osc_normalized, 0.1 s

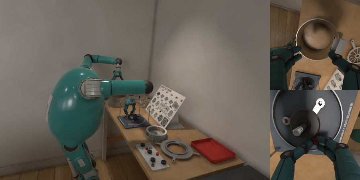R 382 45 52, -1 3 -100, -99 -15 0, 9, tips 0 -14 146, 12 13 147, -12 11 146. L 379 419 217, 0 1 -100, 98 21 1, 68, tips 0 43 145, 12 -42 147, -12 -42 147. Base. Camera -115 -1180 615, 39 89 -25, 92 -38 8

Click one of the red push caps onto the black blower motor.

[0.000, 0.000, 0.000, 0.000, 0.000, 0.000, 0.73, 0.000, -0.011, 0.000, 0.000, 0.016, 0.001, 0.000, 0.017, 0.000, 0.000, 0.000, 0.000, 0.000, 0.000, 0.000, -0.09, 0.000, 0.000, 0.000, 0.000, 0.000, 0.000, 0.000, 0.000, 0.000, 0.000, 0.000, 0.000]
